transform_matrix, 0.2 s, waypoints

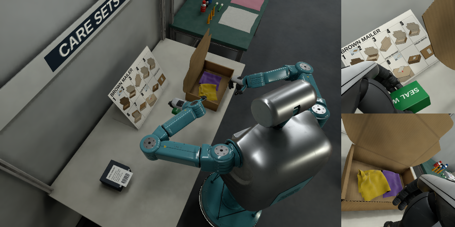R 464 -115 161, 0 0 -100, 100 0 0, 34, tips 15 22 124, 21 72 126, 4 72 125. L 493 230 150, 26 -13 -96, -79 -60 -13, 40, tips 15 -17 124, 22 -72 125, 4 -72 125. Base. Camera -130 563 1228, 48 -22 -85, -41 -91 0
right matrix: -0.004 1.000 -0.003 0.464 1.000 0.004 -0.001 -0.115 -0.001 -0.003 -1.000 0.161; gripper: 0.034; thumb: 0.015 0.022 0.124; index: 0.021 0.072 0.126; middle: 0.004 0.072 0.125
left matrix: 0.555 -0.791 0.258 0.493 -0.791 -0.597 -0.131 0.230 0.258 -0.131 -0.957 0.150; gripper: 0.040; thumb: 0.015 -0.017 0.124; index: 0.022 -0.072 0.125; middle: 0.004 -0.072 0.125
base: 0.000 0.000 0.000

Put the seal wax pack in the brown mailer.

right gripper: 0.035; index: 0.021 0.072 0.125
left matrix: 0.354 -0.916 0.189 0.488 -0.903 -0.387 -0.185 0.179 0.243 -0.105 -0.964 0.154; gripper: 0.025; thumb: 0.016 -0.034 0.121; index: 0.021 -0.063 0.123; middle: 0.004 -0.066 0.123
